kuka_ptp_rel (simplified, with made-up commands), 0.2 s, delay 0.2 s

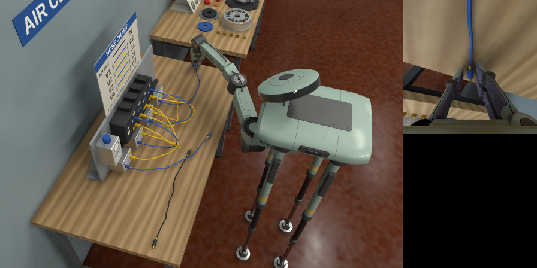R joints 70 98 -83 37 79 -85 33, 693 -611 29, 12 -29 -95, 91 41 -1, 27. Torso joints 579. Base. Camera 216 1169 1528, 15 -63 -76, -96 -28 4

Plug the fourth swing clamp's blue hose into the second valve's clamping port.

PTP_REL {A1 0.02, A2 -0.03, A3 0.00, A4 0.06, A5 -0.01, A6 0.03, A7 0.04}
